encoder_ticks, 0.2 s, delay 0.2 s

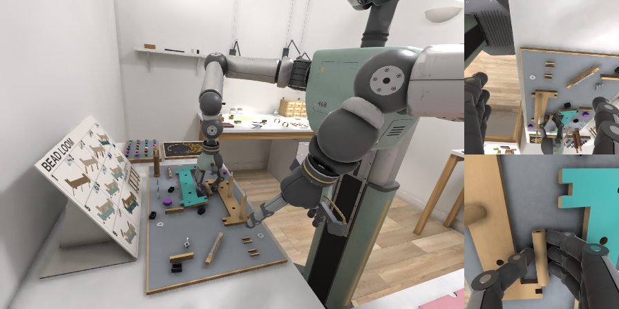R joints 95 41 -117 113 -66 -6 166, 452 -205 29, 0 0 -100, 99 -11 0, 14, tips 0 -17 146, 23 13 147, 0 15 147, -23 13 147. L joints 104 61 -106 124 -62 16 -30, 429 175 169, -5 -41 -91, 99 -12 0, 126, tips 0 76 145, 23 -74 147, 0 -74 147, -23 -74 147. Torso joints 752. Camera 720 466 456, -43 -82 -37, -90 43 9
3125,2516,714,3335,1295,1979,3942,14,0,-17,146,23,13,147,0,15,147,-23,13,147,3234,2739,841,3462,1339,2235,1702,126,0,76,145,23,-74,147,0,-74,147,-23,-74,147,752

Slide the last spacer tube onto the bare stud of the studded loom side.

3126,2517,714,3337,1292,1981,3943,0,0,-10,143,23,10,146,0,11,146,-23,9,146,3235,2739,841,3463,1339,2235,1703,126,0,76,145,23,-74,147,0,-74,147,-23,-74,147,752
